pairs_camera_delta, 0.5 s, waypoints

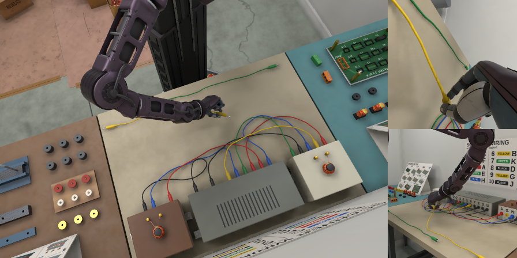R 92 -59 987, 62 44 65, 31 -90 32, 2, tips 13 29 104, 13 50 105, 6 37 56, -9 35 50, -18 34 46. Base. Camera 965, -5 -36 -93

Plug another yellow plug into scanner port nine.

position x=-66 y=+132 z=-49 rotation rx=+1.2 ry=+11.9 rz=+31.8 grip=-2 thumb thumb_x=+1 thumb_y=+2 thumb_z=+0 index index_x=+0 index_y=-4 index_z=-1 middle middle_x=+0 middle_y=+0 middle_z=+0 ring ring_x=+0 ring_y=+0 ring_z=+0 little little_x=+0 little_y=+0 little_z=+0 | base forward=+0 left=+0 turn_left=+0.0
